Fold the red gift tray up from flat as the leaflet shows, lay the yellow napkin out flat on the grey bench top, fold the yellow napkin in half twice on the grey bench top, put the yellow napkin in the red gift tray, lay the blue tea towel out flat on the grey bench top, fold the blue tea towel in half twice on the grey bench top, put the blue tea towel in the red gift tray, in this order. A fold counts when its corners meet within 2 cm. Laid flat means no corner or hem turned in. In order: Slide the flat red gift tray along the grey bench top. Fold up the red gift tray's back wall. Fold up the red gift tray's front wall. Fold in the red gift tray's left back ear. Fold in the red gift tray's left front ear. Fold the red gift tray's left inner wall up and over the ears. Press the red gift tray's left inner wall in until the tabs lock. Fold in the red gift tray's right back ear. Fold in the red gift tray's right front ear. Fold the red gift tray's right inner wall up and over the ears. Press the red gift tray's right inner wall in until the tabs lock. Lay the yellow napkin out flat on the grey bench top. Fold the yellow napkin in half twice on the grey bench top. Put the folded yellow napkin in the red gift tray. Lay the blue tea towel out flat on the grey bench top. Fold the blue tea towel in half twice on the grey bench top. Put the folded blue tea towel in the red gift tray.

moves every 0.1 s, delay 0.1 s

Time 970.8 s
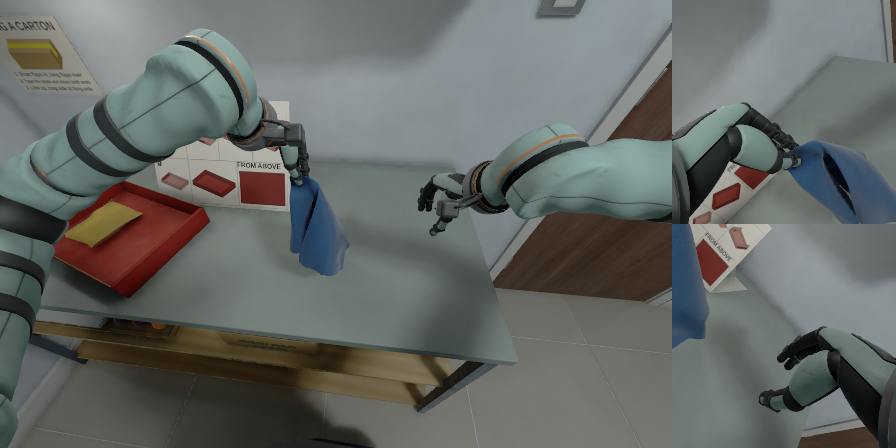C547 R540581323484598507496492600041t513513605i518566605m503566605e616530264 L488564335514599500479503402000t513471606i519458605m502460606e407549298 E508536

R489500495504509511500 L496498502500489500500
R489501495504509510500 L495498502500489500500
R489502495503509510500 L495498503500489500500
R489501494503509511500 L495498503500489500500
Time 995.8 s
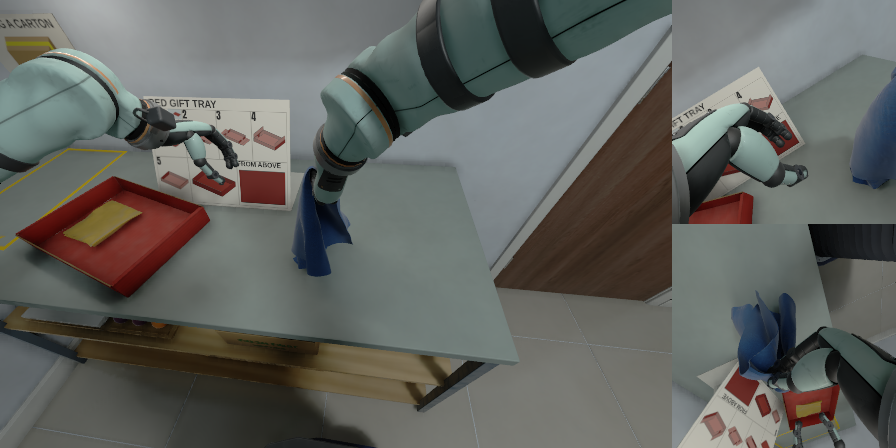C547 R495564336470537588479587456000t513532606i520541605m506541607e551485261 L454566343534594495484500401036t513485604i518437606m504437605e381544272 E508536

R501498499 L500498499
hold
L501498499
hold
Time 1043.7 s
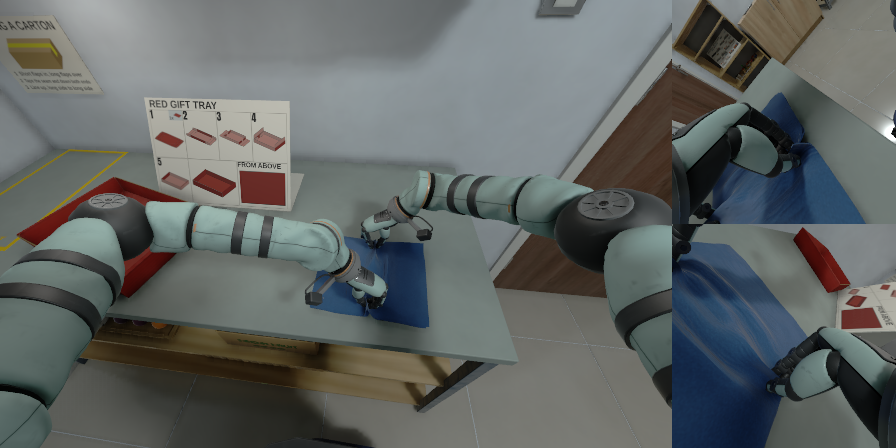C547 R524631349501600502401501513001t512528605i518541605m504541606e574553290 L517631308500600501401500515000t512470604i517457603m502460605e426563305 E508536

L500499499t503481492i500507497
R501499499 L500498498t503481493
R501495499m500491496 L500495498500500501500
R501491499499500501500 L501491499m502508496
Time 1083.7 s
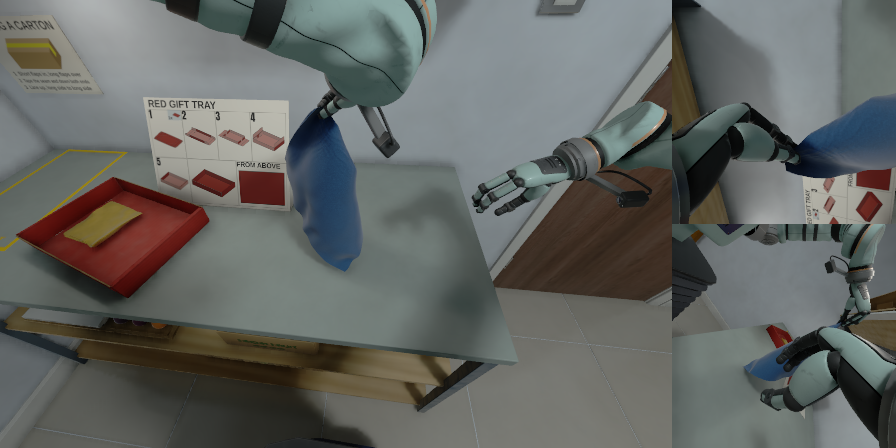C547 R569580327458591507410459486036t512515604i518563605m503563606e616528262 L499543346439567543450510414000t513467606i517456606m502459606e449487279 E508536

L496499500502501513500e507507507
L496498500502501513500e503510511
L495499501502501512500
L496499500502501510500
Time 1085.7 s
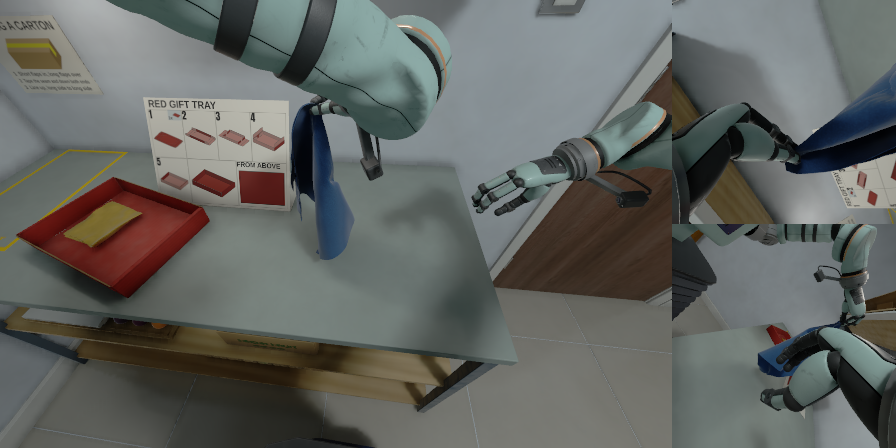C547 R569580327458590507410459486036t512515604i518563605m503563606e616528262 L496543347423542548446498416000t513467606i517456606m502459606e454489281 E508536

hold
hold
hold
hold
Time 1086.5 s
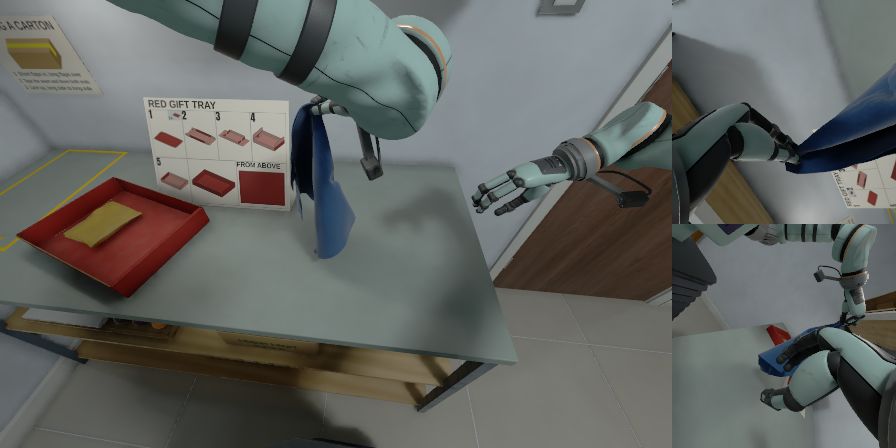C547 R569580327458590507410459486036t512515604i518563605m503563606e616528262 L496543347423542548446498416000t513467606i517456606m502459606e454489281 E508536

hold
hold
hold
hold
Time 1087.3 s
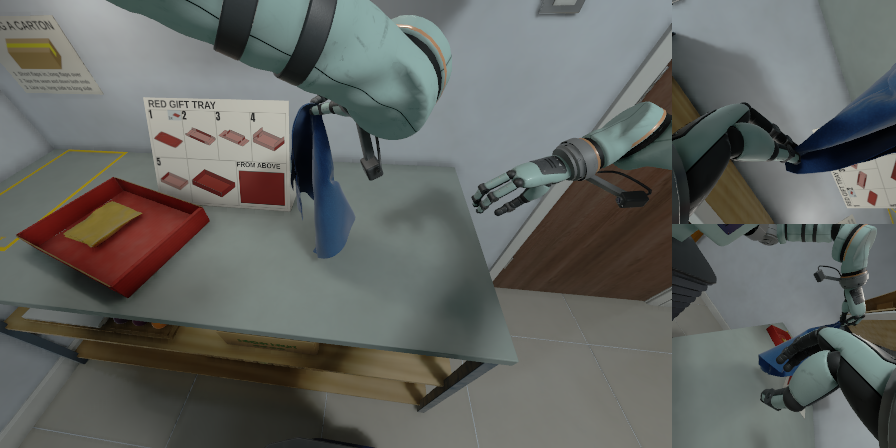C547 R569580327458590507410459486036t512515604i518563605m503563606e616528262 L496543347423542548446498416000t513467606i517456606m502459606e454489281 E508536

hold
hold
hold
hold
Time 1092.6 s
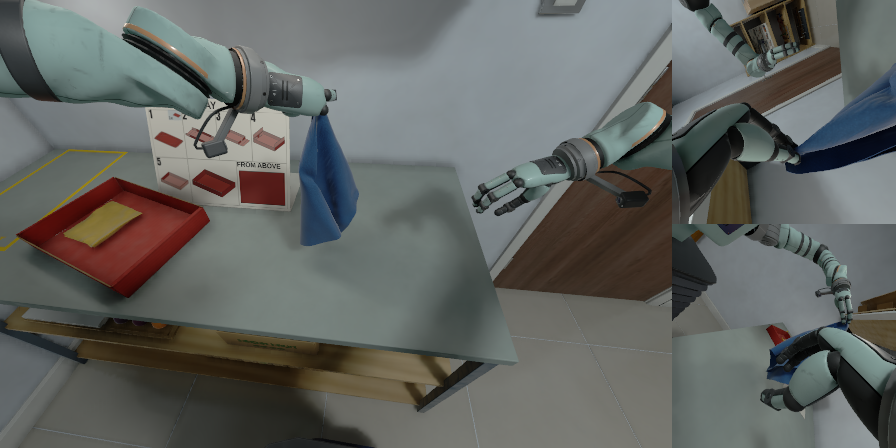C547 R569580327458591507410459486036t512515604i518563605m503563606e616528262 L496542346519543588402498521000t513467606i517456606m502460606e404501277 E508536

hold
hold
R497499499498502501500t500499500m500501500
R493500499495505503500t500498500i500502500m500502500
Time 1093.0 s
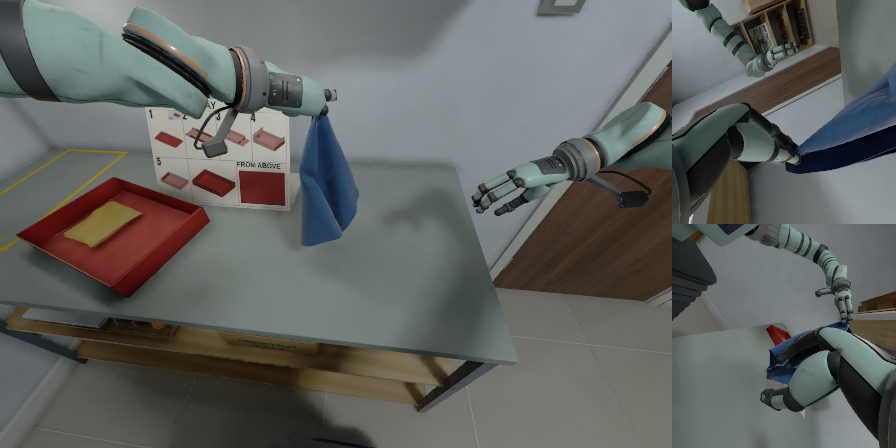C547 R569580327458590507410459487036t512515604i518563605m503563606e616528262 L496542346519543588402498521000t513467606i517456606m502460606e404501277 E508536

R490501499492508504500
R487501500491510506500
R486502500490511506500
R486502500490511506500e499502502
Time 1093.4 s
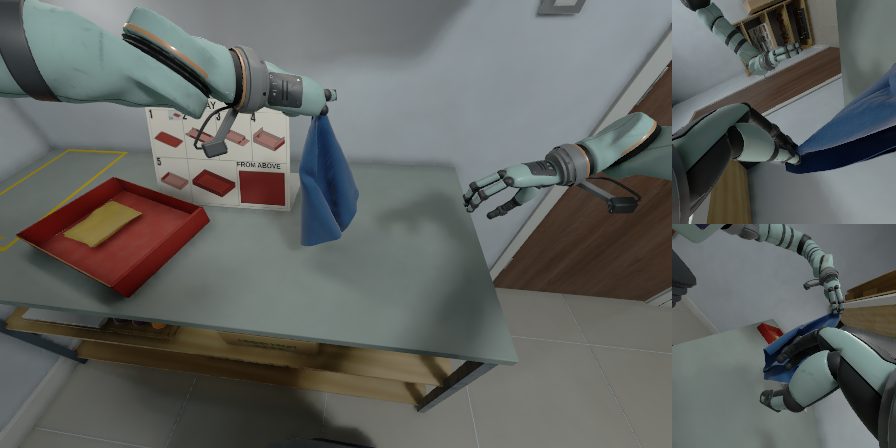C547 R564581328453588502412453501039t512514604i518565605m503565606e617529262 L496542346519543588402498521000t513467606i517456606m502460606e404501277 E508536

R486502499490512506500
R487502499490512506500
R487503499490511506500
R487503499490511507500
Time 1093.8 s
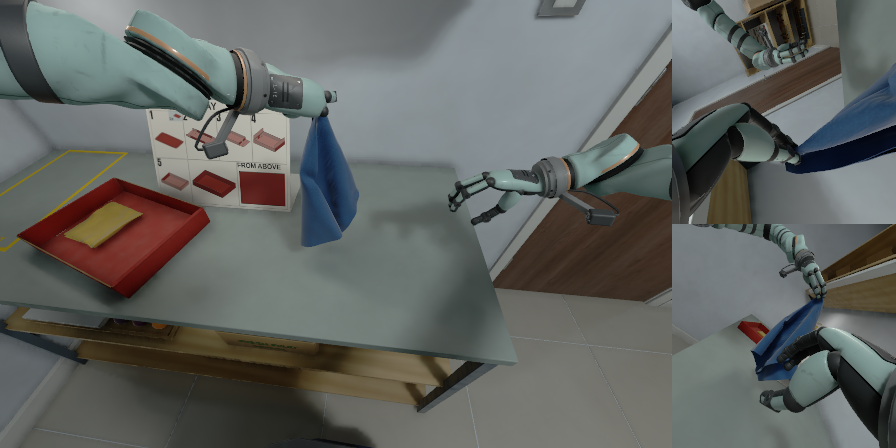C547 R557583328444583497420447527039t512514604i518565605m503565606e618530262 L496542346519543588402498521000t513467606i517456606m502460606e404502277 E508536

R486502499490512507500
R486502499490512506500
R486502499490511506500
R486502500490511506500
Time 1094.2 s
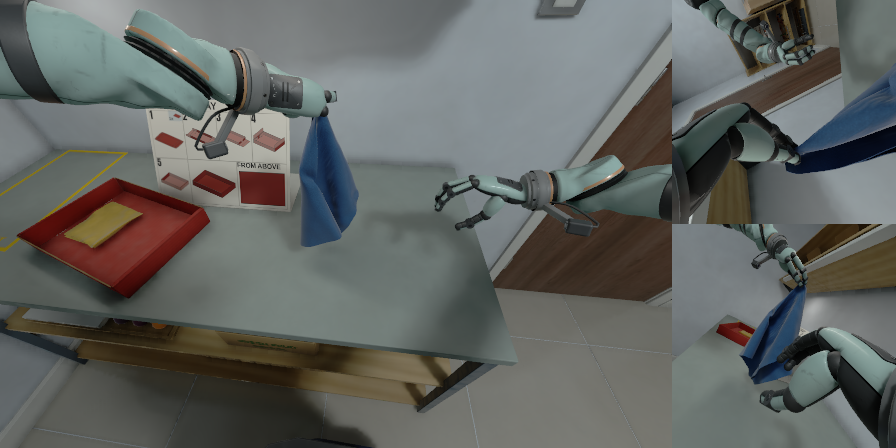C547 R551584328435576495432445549039t512514604i518565605m503565606e619532261 L496542346519543588402498521000t513467606i517456606m502460606e404502277 E508536

R486502500490511506500
R486502499490511506500
R486502499490512506500
R486501499490512506500
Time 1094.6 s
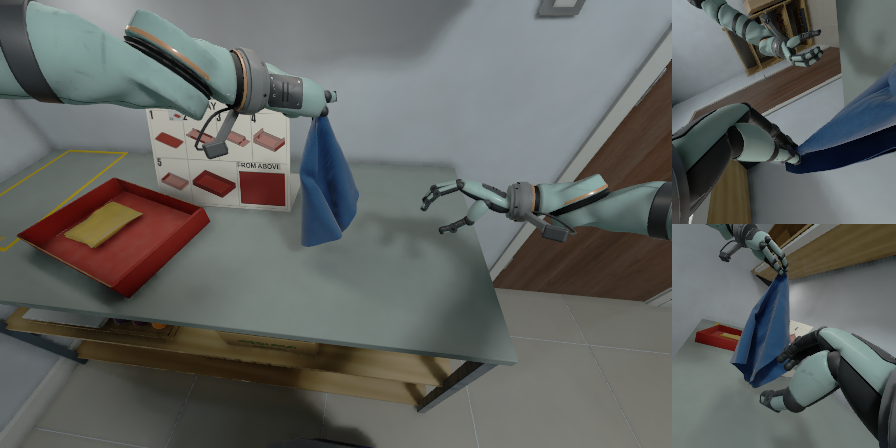C547 R544586328428569495447449568039t512513604i518565605m503565606e620534260 L496542346519543588402498521000t513467606i517456606m502460606e404502277 E508536

R486502499490511506500
R486502499490511506500
R486502499490512506500
R486502499490512507500
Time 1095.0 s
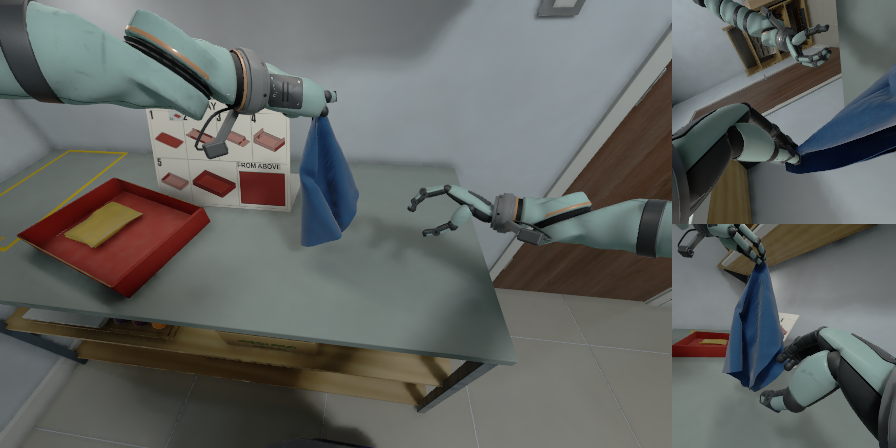C547 R538587329421561498465457583039t512513604i518565605m503565606e621539260 L496542346519543588402498522000t513467606i517456606m502460606e404502277 E508536

R485503499490511507500
R484503498490511506500
R484503498490511506500
R485503497490510506500
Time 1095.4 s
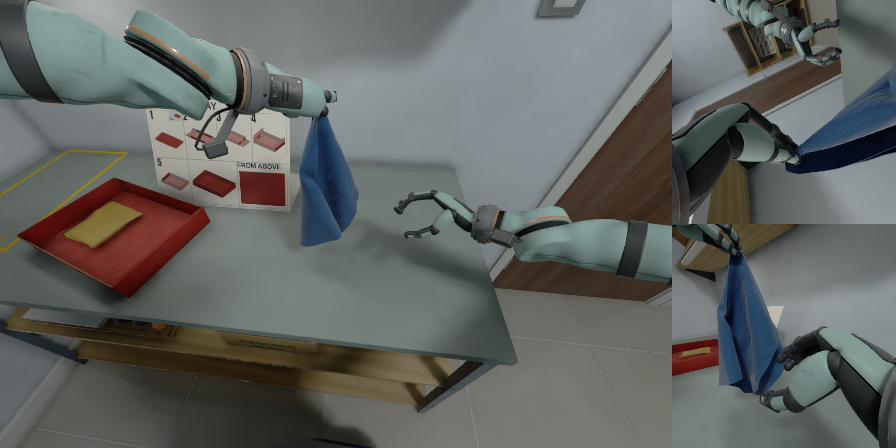C547 R531588329416553503483469594039t512513604i518565605m503565606e623557257 L496542346519543588402498522000t513467606i517456606m502460606e404502277 E508536

R489502498490511506500e490579485
R490501500491513506500
R488502500491513506500
R485502500490512506500
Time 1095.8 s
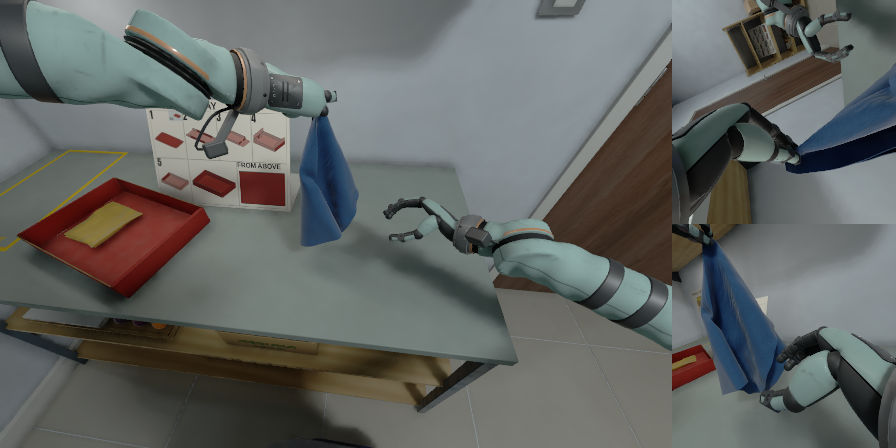C547 R526589329412548508499482598039t512513604i518565605m503565606e619580253 L496542346519543588402498522000t513467606i517456606m502460606e404502277 E508536

R484502500490512506500
R485502499491512506500
R488501499492510505500
R491500498494507504500
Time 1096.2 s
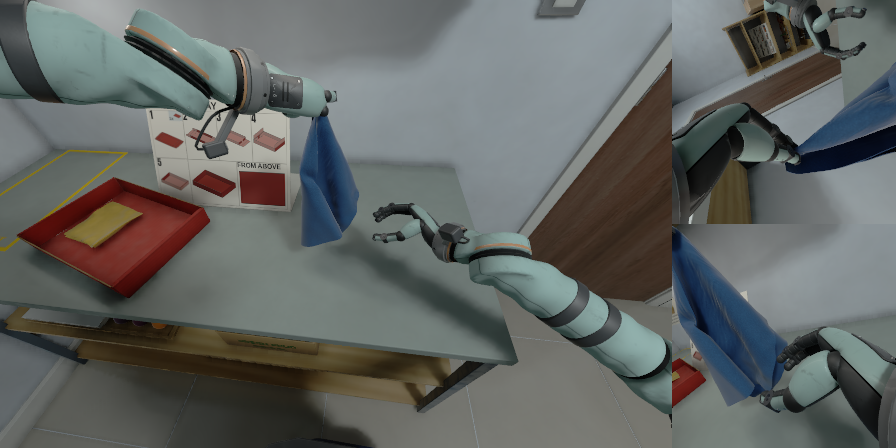C547 R519591330410540518520500598039t512513604i518565605m503565606e608597253 L496542347519543588402498521000t513467606i517456606m502460606e404502277 E508536

R495500498
R498499499
R500498499500500500500
hold
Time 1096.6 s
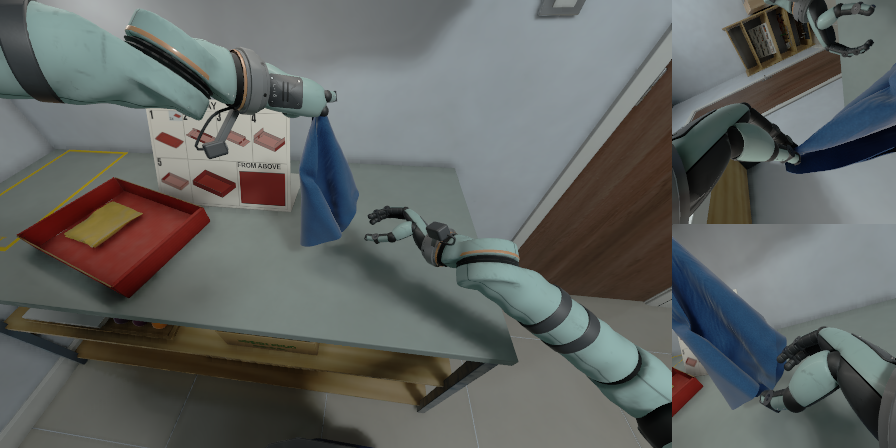C547 R517591330410539520524504597039t512513604i518565605m503565606e605599253 L496542347519543588402498521000t513467606i517456606m502460606e404502277 E508536

R500499499t500498500i500502500m500502500
R497500500
R494501502i500501500
R491502503
R488503503
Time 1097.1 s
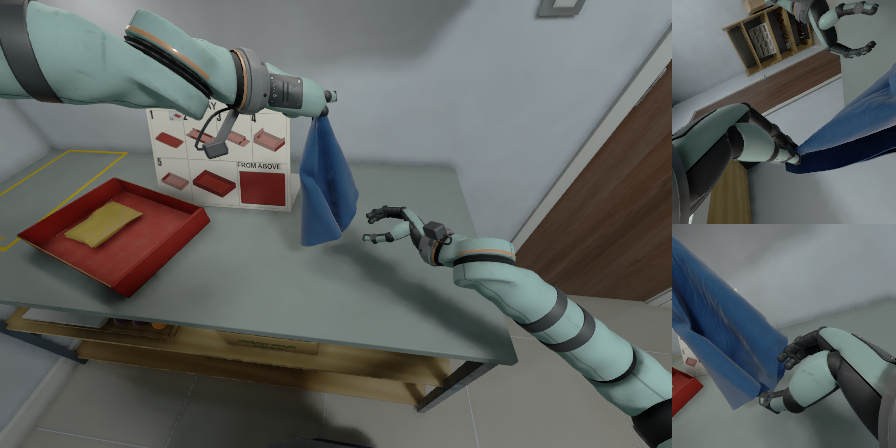C547 R516592331410539520524505597042t512512604i518567605m503567606e603600254 L496542347519543588402498521000t513467606i517456606m502460606e404502277 E508536

R487503503
R488504504
R488504503
R488503503
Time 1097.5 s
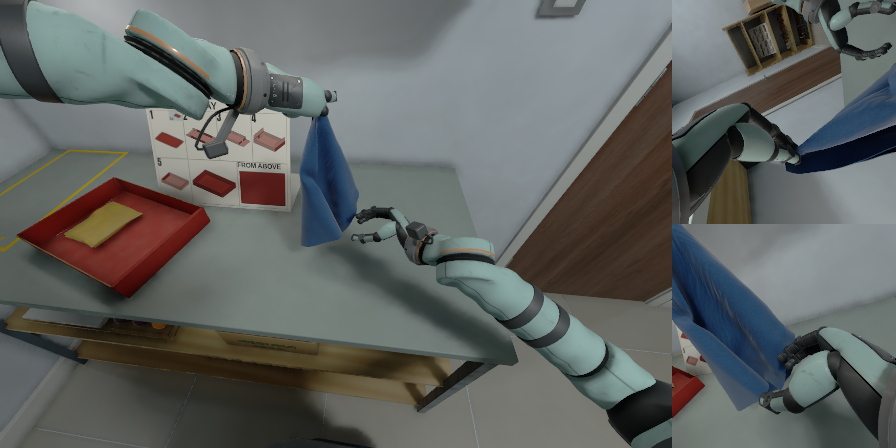C547 R510594333410539520524505597043t512512604i518567605m503567606e598603256 L496542347519543588402498521000t513467606i517456606m502460606e404502277 E508536

R487503502
R486504502
R486504501
R487503501
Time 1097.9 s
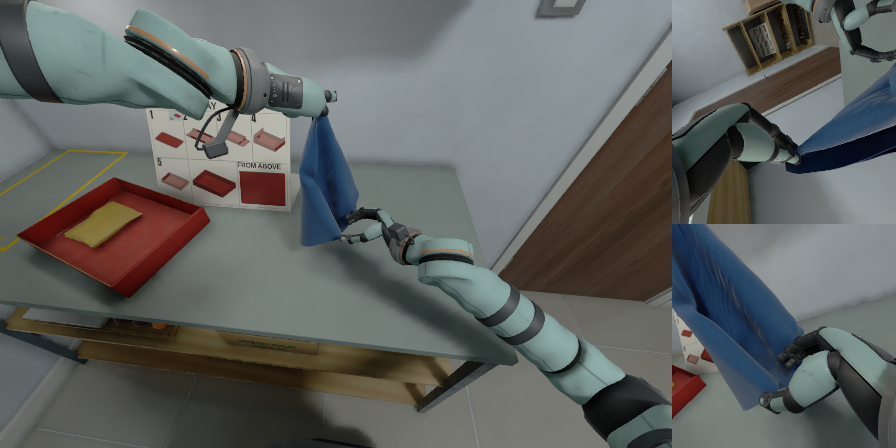C547 R505596334410539520524505597043t512512604i518567605m503567606e593605258 L496542346519543588402498521000t513467606i517456606m502460606e404502277 E508536

R490502501
R493502500
R496500499
hold
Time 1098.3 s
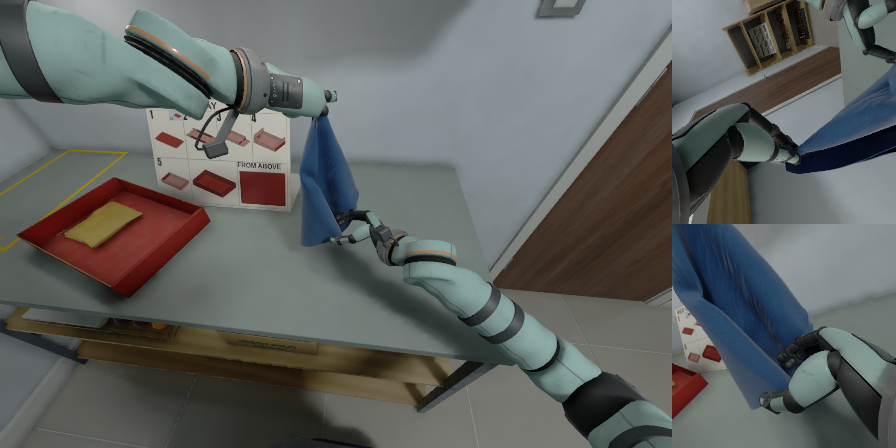C547 R500598335410539520524505597043t512512604i518567605m503567606e589606259 L496542346519543588402498521000t513467606i517456606m502460606e404502277 E508536

hold
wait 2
R501499499
R502499499
hold
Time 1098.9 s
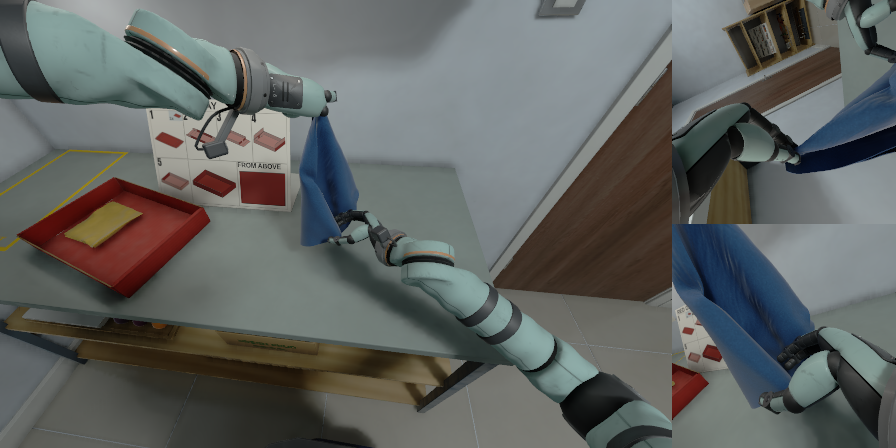C547 R500598335410539520524505597043t512512604i518567605m503567606e589606259 L496542347519543588402498521000t513467606i517456606m502460606e404502277 E508536

hold
R500498499
hold
Rt501505500i500495500m500494500
hold
Rt500505500i500495500m500494500
Rt500504500i500494500m500494500
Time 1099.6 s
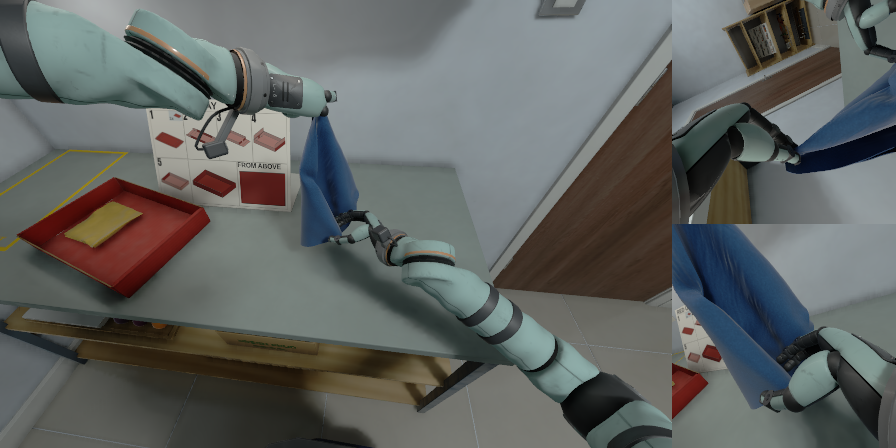C547 R500598335410539520524505597036t513515604i518563605m503563606e589606259 L496542347519543588402498521000t513467606i517456606m502460606e404502277 E508536

Rt500504500i500494500m500494500
Rt500504500i500494500m500494500
Rt500504500i500494500m500494500
Rt500504500i500494500m500494500
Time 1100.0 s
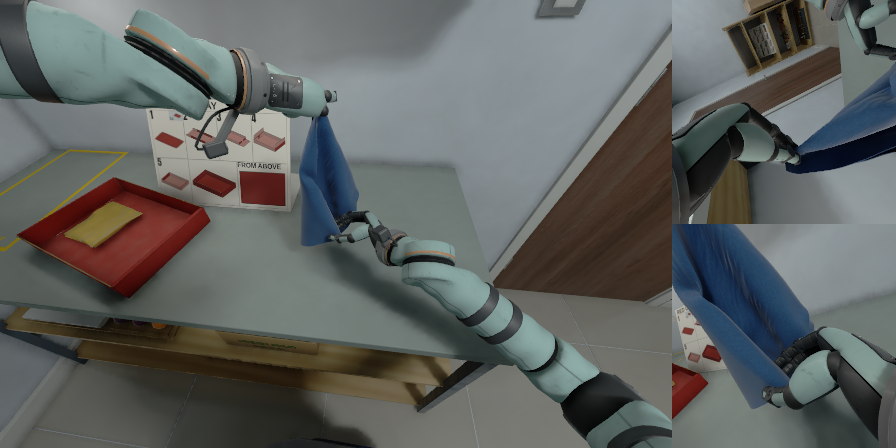C547 R500598335410539520524505597025t513519604i518557606m503556606e589606259 L496542346519543588402498521000t513467606i517456606m502460606e404502277 E508536

Rt500504500i500494500m500494500
Rt500504500i500494500m500494500
Rt500504500i500494499m500494499
Rt500505500i500494499m500494499
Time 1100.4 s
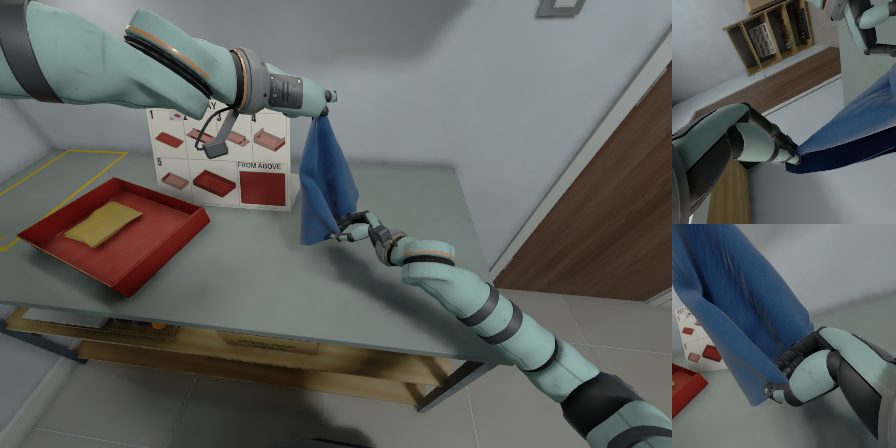C547 R500598335410539520524505597014t513523604i518550606m503549606e589606259 L496542346519543588402498521000t513467606i517456606m502460606e404502277 E508536

Rt500505500i500494500m500494500
Rt500505500m500495500
Rt500505500i500495499m500495500
Rt500505500i500494498m500495500
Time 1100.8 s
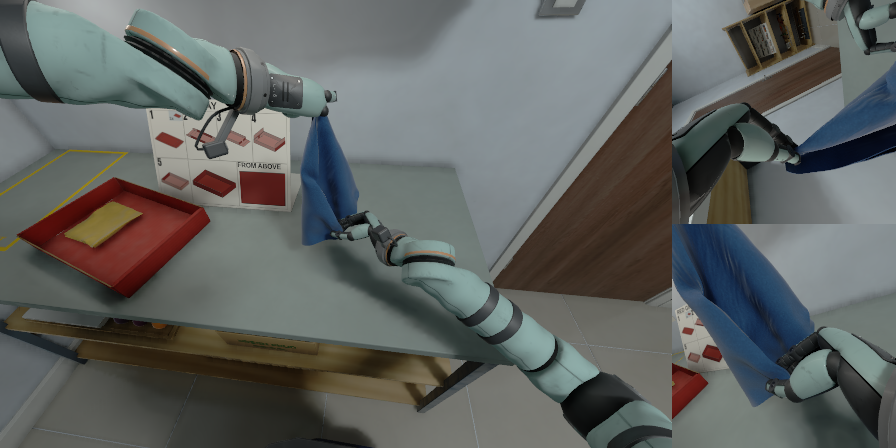C547 R500598335410539520524505597002t513529605i518543606m503542606e589606259 L496542347519543588402498521000t513467606i517456606m502460606e404502277 E508536

Rt500506500
Rt500508500
Rt500507498i499498499m501498498
Rt501514495i498492497m501495497
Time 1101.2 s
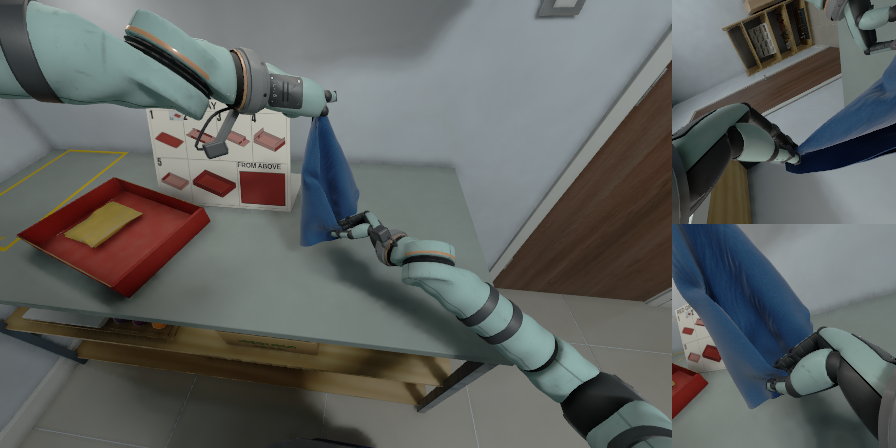C547 R500598335410539520524505597000t513530606i519542605m503539607e589606259 L496542347519543588402498521000t513467606i517456606m502460606e404502277 E508536

Rt502521492i497487495m501493496
Rt502523491i498486494m501492496
hold
hold
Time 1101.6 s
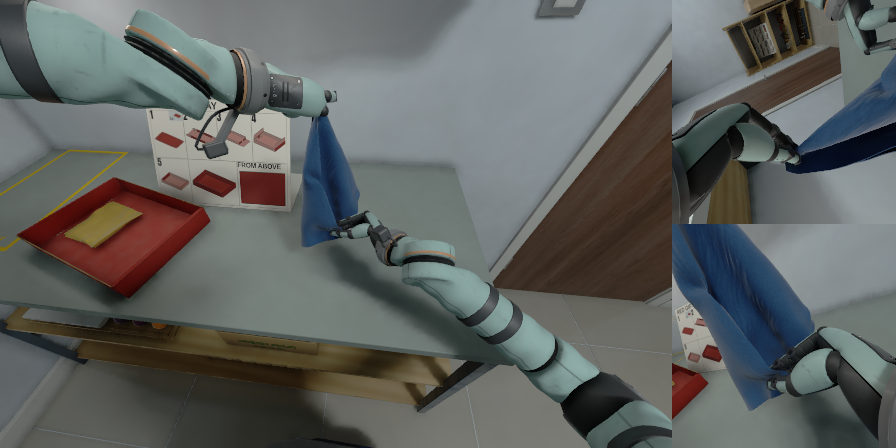C547 R500598335410539520524505597000t513531606i521540605m503539606e589606259 L496542346519543588402498521000t513467606i517456606m502460606e404502277 E508536

hold
Ri499486494
hold
hold
